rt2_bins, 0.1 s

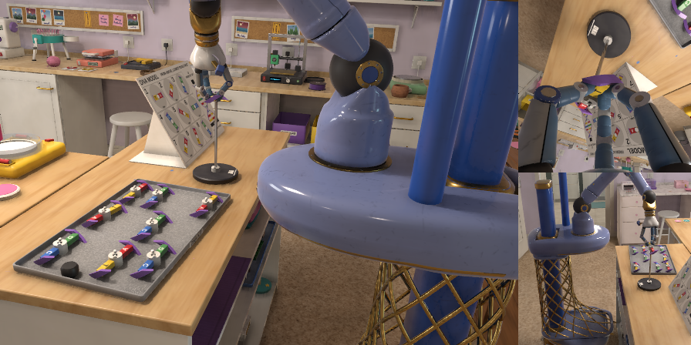R 439 -302 1010, 4 -30 -95, 99 11 1, 6, tips 0 -22 145, 5 2 146, -5 2 146. Base. Camera 83 822 1270, 17 -91 -38, -98 -20 4

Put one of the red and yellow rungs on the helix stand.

0 128 128 118 128 128 128 220 128 128 128 128 128 128 128 128 128 128 128 128
